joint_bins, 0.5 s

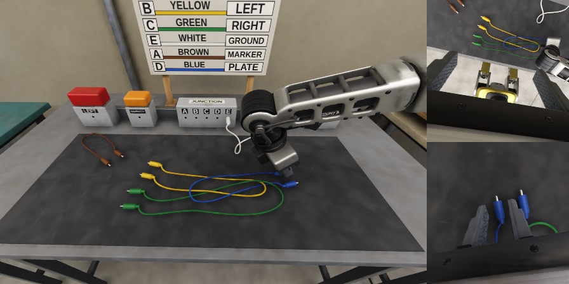R joints 102 28 -113 111 -97 98 157, 407 -180 35, 12 -49 -87, -97 -25 1, 30. L joints 146 9 -118 49 -38 115 -142, 431 107 430, 0 0 -100, 0 -100 0, 110. Torso joints 348. Base. Head 0 43. Camera 123 0 385, 73 0 -68, 0 -100 0

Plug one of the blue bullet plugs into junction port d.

123 126 125 126 122 124 129 69 128 128 128 128 128 128 128 255 128 128 128 128 128 128
